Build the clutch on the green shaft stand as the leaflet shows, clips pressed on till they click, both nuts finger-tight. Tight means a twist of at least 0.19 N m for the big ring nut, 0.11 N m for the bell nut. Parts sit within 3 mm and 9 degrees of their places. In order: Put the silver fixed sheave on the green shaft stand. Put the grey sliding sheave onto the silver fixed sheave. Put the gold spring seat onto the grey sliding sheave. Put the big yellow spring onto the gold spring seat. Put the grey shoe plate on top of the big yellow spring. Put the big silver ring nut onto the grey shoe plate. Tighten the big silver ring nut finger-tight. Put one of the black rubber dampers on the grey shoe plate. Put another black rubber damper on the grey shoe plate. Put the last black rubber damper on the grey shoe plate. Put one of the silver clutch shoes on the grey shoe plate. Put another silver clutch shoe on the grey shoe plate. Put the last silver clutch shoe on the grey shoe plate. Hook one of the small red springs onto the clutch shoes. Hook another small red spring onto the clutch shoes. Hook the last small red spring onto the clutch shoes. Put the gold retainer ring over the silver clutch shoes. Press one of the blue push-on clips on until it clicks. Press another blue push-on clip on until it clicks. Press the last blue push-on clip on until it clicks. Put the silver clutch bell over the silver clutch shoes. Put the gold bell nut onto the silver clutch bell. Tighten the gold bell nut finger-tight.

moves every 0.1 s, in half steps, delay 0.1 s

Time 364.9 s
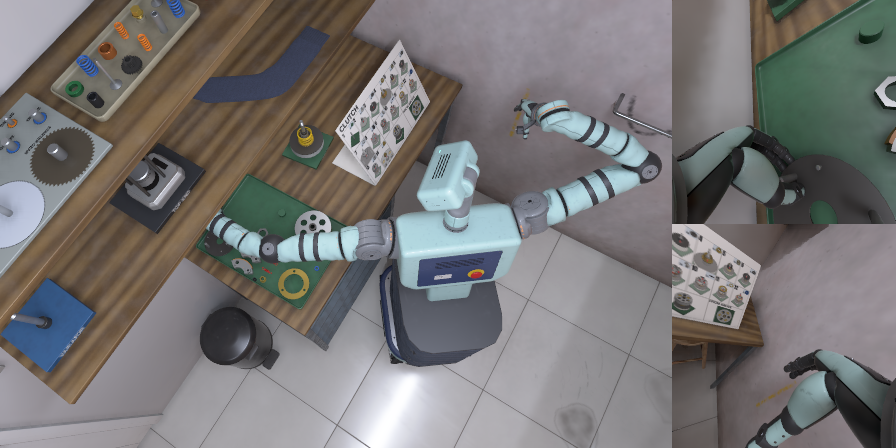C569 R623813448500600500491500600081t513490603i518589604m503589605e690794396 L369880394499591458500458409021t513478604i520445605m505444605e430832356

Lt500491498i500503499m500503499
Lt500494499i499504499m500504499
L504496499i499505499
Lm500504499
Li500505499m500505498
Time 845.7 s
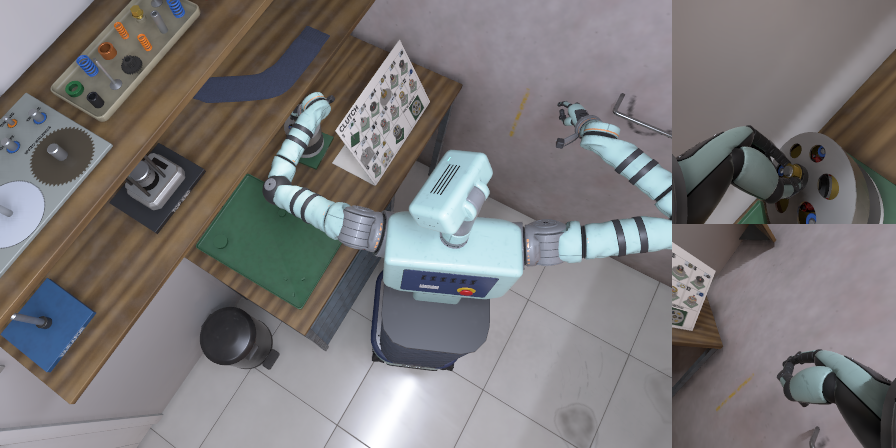C569 R647796436501597526503474597000t528565580i524592602m504534554e687760340 L447842476499600500584501446006t513473604i513446605m506464562e436807394

L499498498500540500500t501495499i502510498
L501498497499576498500t501493498m500500497
L502498496499594498500t501491498i502509497m500500497
L502500496502598499500t500490497i501511496
L501500497502598499500t500490497i501513495m500500498
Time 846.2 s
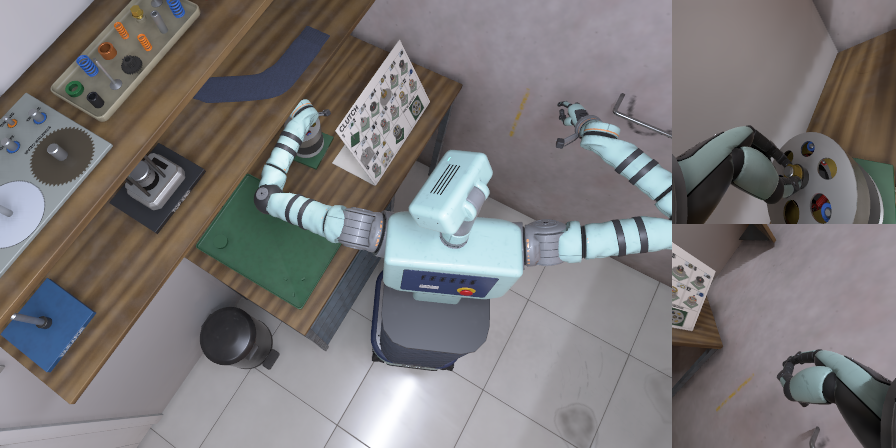C569 R647796436501597526503474597000t528565580i524592602m504534554e687759340 L446842476499600500533500406005t513473604i513448605m506463558e430804384

L501500497499598498500t500489497i502514496m500500498e494506480
L501500497499598498500t501488496i503515495m500500498
L501500497501598497500t501487496i503516495m500500498
L501500497501598497500t501486495i503517494
L501500497500598500500
